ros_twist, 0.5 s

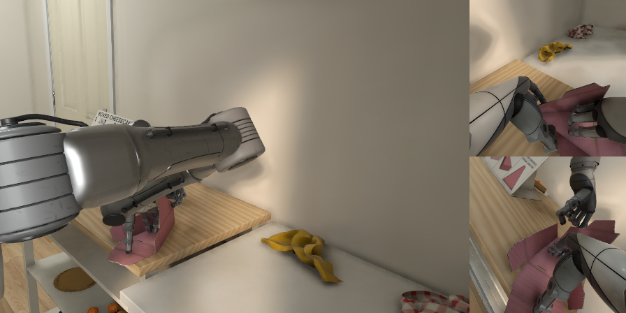R 575 85 16, 2 0 -100, 98 17 2, 104, tips 9 -10 133, 25 112 135, 6 114 135, -11 113 131. L 695 106 72, -47 -17 -87, -65 73 21, 29, tips 15 -19 122, 16 -82 123, 7 -47 80, -11 -43 72. Base. Camera -103 -596 527, 84 48 -27, 51 -86 6

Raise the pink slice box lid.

right_twist: {linear: {x: 0.000, y: -0.001, z: 0.000}, angular: {x: 0.00, y: 0.00, z: 0.00}}
right_gripper: {position: 0.092}
right_thumb: {thumb_x: 0.000, thumb_y: 0.000, thumb_z: 0.000}
right_index: {index_x: 0.000, index_y: 0.000, index_z: 0.000}
right_middle: {middle_x: 0.000, middle_y: -0.002, middle_z: -0.001}
right_ring: {ring_x: 0.000, ring_y: 0.000, ring_z: 0.000}
left_twist: {linear: {x: 0.029, y: -0.008, z: 0.054}, angular: {x: 0.11, y: -0.22, z: -0.13}}
left_gripper: {position: 0.029}
left_thumb: {thumb_x: 0.000, thumb_y: 0.000, thumb_z: 0.000}
left_index: {index_x: 0.000, index_y: 0.000, index_z: 0.000}
left_middle: {middle_x: 0.000, middle_y: 0.000, middle_z: 0.000}
left_ring: {ring_x: 0.000, ring_y: 0.000, ring_z: 0.000}
cmd_vel: {linear: {x: 0.000, y: 0.000}, angular: {z: 0.000}}
